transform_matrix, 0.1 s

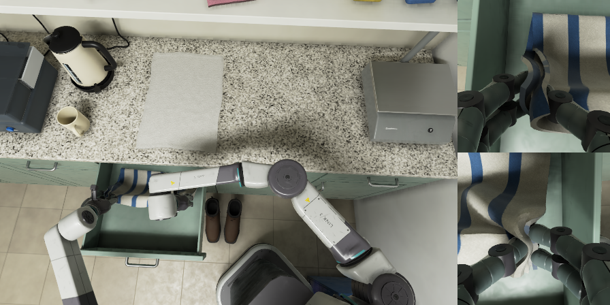R 615 -33 864, 7 -22 -97, -71 -70 10, 0, tips 0 -13 145, 12 4 146, -12 4 145. L 830 177 862, 41 -26 -88, -70 -70 -12, 0, tips 0 9 146, 12 -7 148, -12 -5 147. Camera 414 -78 1854, 22 -21 -95, -67 -74 1
right matrix: 0.704 -0.706 0.075 0.615 -0.679 -0.701 -0.217 -0.033 0.206 0.102 -0.973 0.864; gripper: 0.000; thumb: 0.000 -0.013 0.145; index: 0.012 0.004 0.146; middle: -0.012 0.004 0.145
left matrix: 0.584 -0.701 0.409 0.830 -0.664 -0.703 -0.256 0.177 0.467 -0.122 -0.876 0.862; gripper: 0.000; thumb: 0.000 0.009 0.146; index: 0.012 -0.007 0.148; middle: -0.012 -0.005 0.147

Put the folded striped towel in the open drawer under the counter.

right matrix: 0.708 -0.704 0.056 0.592 -0.684 -0.703 -0.193 -0.013 0.175 0.099 -0.980 0.836; thumb: 0.000 0.010 0.133; index: 0.012 -0.013 0.137; middle: -0.012 -0.010 0.138
left matrix: 0.614 -0.702 0.361 0.807 -0.684 -0.701 -0.201 0.201 0.394 -0.123 -0.911 0.835; thumb: 0.000 -0.017 0.132; index: 0.012 0.014 0.137; middle: -0.012 0.014 0.137
